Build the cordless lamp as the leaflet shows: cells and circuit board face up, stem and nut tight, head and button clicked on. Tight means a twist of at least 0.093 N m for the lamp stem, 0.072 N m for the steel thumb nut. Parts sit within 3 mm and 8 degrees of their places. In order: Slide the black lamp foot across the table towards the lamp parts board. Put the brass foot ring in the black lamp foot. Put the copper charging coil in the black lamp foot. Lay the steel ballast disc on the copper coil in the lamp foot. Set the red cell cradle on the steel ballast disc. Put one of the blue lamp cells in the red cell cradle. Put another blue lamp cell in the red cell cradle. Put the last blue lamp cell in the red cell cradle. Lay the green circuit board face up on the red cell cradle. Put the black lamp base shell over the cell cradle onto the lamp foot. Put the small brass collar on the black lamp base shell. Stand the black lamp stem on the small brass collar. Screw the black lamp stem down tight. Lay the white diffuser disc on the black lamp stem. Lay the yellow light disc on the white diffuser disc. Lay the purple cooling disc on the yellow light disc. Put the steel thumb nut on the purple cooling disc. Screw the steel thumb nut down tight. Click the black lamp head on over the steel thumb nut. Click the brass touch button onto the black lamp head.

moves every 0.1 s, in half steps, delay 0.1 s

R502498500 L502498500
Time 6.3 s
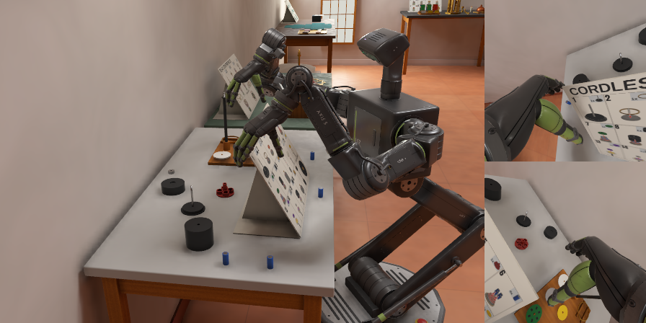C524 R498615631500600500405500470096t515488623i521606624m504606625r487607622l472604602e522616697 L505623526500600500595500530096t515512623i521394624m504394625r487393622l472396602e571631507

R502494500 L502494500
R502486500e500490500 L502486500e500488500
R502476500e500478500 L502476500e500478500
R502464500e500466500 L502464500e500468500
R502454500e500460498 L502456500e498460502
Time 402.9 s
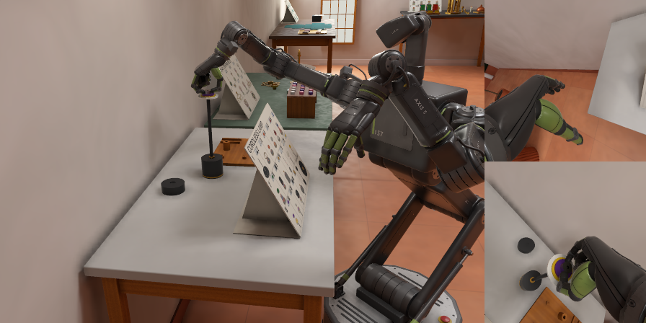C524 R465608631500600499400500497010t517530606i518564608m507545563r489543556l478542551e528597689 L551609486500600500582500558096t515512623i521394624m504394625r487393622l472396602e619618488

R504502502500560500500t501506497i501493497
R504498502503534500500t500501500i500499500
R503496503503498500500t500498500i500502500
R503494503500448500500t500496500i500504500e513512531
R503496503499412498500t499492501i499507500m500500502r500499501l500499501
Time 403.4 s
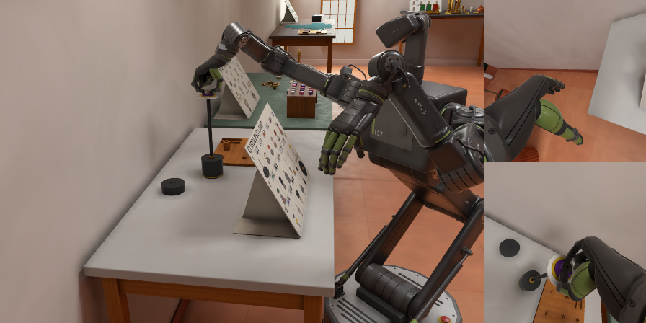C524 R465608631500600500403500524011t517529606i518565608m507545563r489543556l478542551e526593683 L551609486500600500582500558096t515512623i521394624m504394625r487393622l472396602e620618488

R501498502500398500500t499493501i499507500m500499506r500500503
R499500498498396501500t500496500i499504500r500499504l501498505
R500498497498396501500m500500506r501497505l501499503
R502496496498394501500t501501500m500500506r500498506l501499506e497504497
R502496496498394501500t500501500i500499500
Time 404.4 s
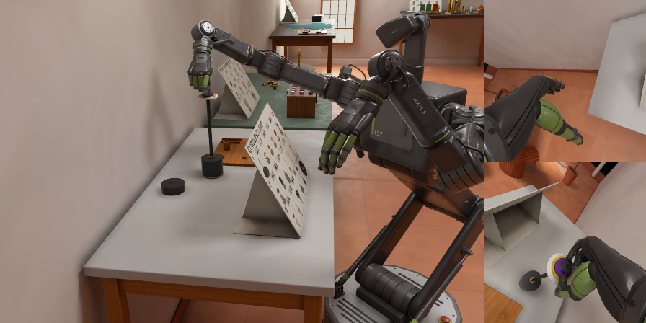C524 R464608630500600499500499400015t517526607i517568608m507544574r490540566l478539559e522596676 L551609486500600500582500558096t515512623i521394624m504394625r487393622l472396602e620618488

Rt500502500i500495500
Ri500496500
Rt500502500i500499500
Rt500503500
Rt500502499i500497499
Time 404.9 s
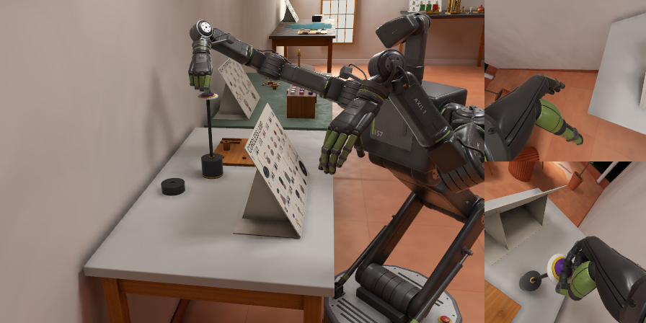C524 R464608631500600500501500400011t517528607i518564608m507544574r490540566l478539559e521596676 L551609486500600500582500558096t515512623i521394624m504394625r487393622l472396602e620618488

Rt501509495i502488494m500500498r500500498l501501498
Rt502516492i504482490m500500497r500500497
R503498500500510500500t502516492m500500497l501501497
R504500502500532500500t501515493i503483491m500500497r500500497
R505502503500556500500t500511496i503488495m500500497r500500497l501500498e521512558
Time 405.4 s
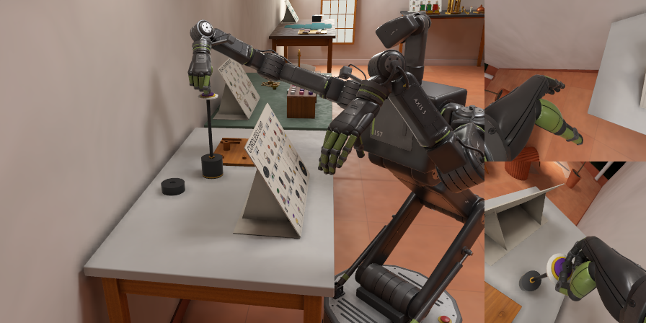C524 R464608631500600500495500400009t519530606i518563608m507544571r490540563l479540557e522596677 L551609486500600500582500558096t515512623i521394624m504394625r487393622l472396602e620618488

R504502505500580500500t499510496i501488495m500500497l500500498
R505504503500594500500m500500497r500500497l500500498
R504504502500598500500m500500497l500500498
R503504500500600500500t502508497i501490496m500500497r500501497l500501498
R503502500500600500500t502506498i501492497m500500497l500501498e509490508
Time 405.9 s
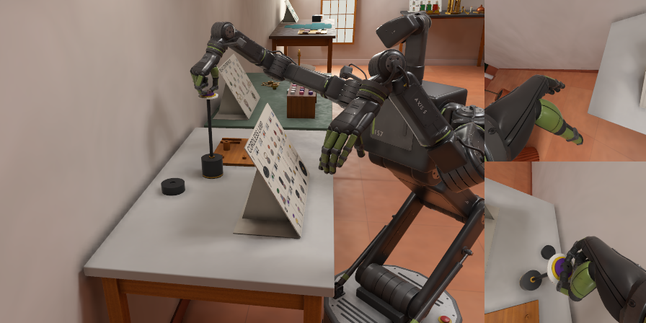C524 R465609631500600499427500432008t517530606i518562608m507544566r490540559l479540554e528600691 L551609486500600500582500558096t515512623i521394624m504394625r487393622l472396602e620618488

R504502502500600500500t501505498i501493497r500501498l500501498
R506502501500600500500t500504499i500494498m500501498r500501498
R506502501503594500500t500503499i500495498l500501499
R506502501503580500500t500501499i500496499m500501500r500501500
R506500501503558500500i501497499m500500501
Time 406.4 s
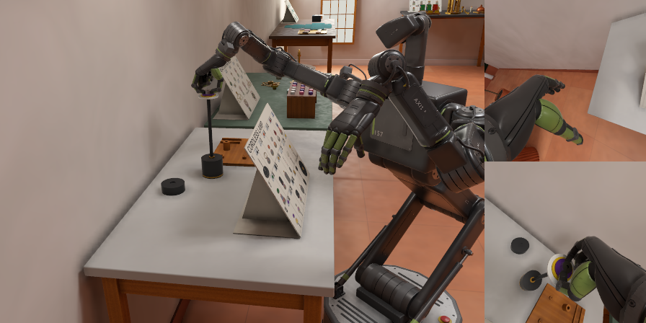C524 R465609631500600499401500513009t518530606i518563608m507545563r490542556l478542551e527595688 L551609486500600500582500558096t515512623i521394624m504394625r487393622l472396602e619618488

R504496502502532499500t500501500i500499500r500500501l500499500e495482478
R504494502502498499500t500498500i500501500m500499500r500499500
R501492502500450500500t500496500i500503500
R501494502500412500500t499492500i499508499m500499501r500499501l501500501
R501498502500398500500t499493501i499508499m500499506r500499504l501500503
